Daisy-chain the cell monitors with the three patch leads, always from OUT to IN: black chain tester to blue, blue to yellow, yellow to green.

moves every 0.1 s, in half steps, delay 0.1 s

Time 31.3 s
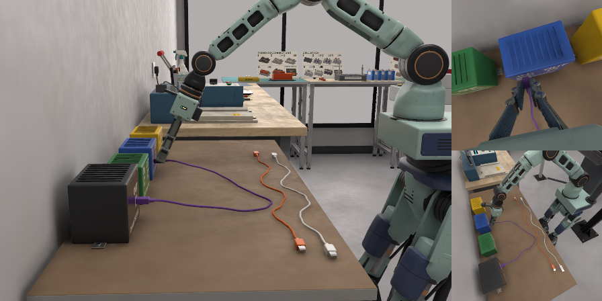C513 R456577579458591498495500600016e558464582

R487502499
R494500501
R502500499
hold
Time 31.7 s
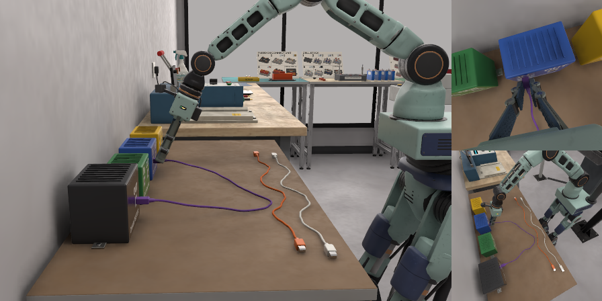C513 R456577579458591498495500600016e558464582

R502500499
hold
hold
R502498499500500500524
hold
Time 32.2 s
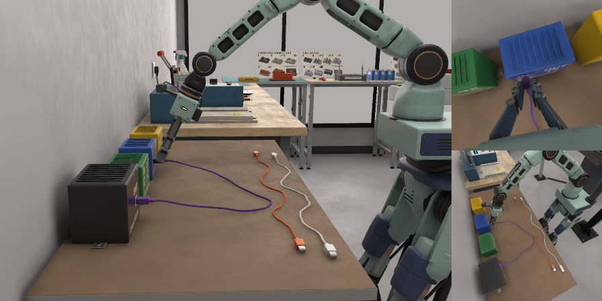C513 R456577579457590498495500600016e558464582

hold
hold
hold
hold
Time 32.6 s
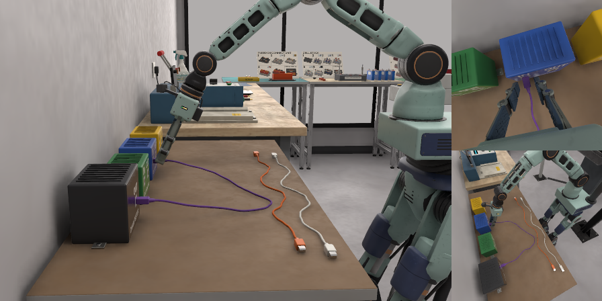C513 R457577578457590498495500600040e559463582

R505492502
R514474503500498500500
R529452496500492500500
R543438483499486498500
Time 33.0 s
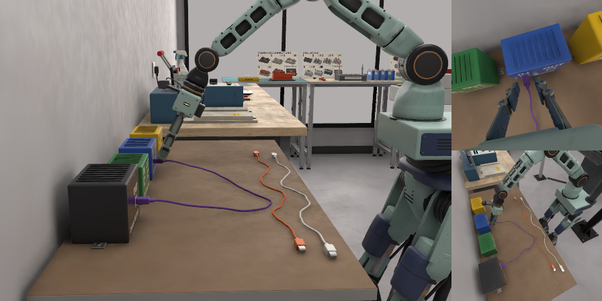C513 R460572578457590497493500600040e562458583

R554440463499478498500
R558460438499470498500
R557484421500466500500
R555496411500464500500
